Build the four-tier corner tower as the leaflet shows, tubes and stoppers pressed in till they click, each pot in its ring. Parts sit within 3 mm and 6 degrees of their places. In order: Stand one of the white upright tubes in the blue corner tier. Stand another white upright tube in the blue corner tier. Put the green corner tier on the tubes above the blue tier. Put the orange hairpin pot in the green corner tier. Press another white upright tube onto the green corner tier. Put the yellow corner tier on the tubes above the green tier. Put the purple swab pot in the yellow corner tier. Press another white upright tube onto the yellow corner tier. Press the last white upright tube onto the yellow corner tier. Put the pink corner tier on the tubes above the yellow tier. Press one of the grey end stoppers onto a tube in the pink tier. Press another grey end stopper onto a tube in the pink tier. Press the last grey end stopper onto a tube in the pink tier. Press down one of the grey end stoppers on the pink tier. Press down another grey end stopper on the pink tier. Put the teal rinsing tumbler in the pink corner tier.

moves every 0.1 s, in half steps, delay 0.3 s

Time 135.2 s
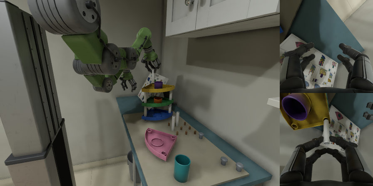C517 R522531497532588536422502563010t518488646i518514646m482505643r482495643e476506405 L471575528513598515418502557066t518541647i518459647m482459647r482541647e437547456

hold
R498498495
R498498495
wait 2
R500498496
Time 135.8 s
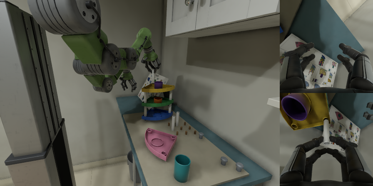C517 R522531496532588536422502563010t518488646i518514646m482505643r482495643e476506405 L471575529513598515418502557066t518541647i518459647m482459647r482541647e437547456

R501496496497500503500
R503498497
R501502498
R499508497
R499508497
R499508497
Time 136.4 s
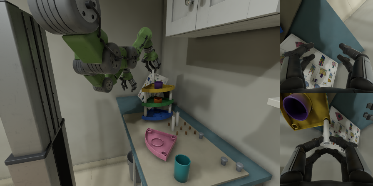C517 R523532497530589535422502563010t518488646i518514646m482505643r482495643e477505405 L471575529513598515418502557066t518541647i518459647m482459647r482541647e437547456

R497508497
R497508497
R498510495i499464479m500473483r500527483
R498510495
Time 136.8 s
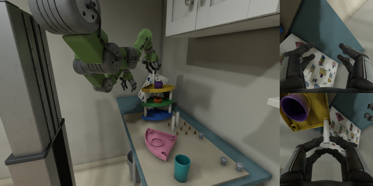C517 R523534497530589535422502563010t518488646i518514646m482505643r482495643e477506405 L471575529513598515418502557066t518541647i518459647m482459647r482541647e437547456

R498510495
R497510497
R499510497
R499506497
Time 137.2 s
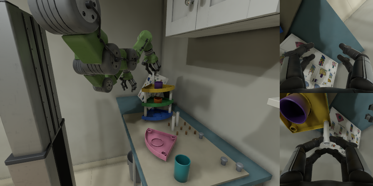C517 R523536497530589535422502563010t518488646i518514646m482505643r482495643e477507405 L471575529513598515418502557066t518541647i518459647m482459647r482541647e437547456

hold
hold
R500502496t500513494i499480491m500486492r500514492
Rt500501500i500499500m500499500r500501500
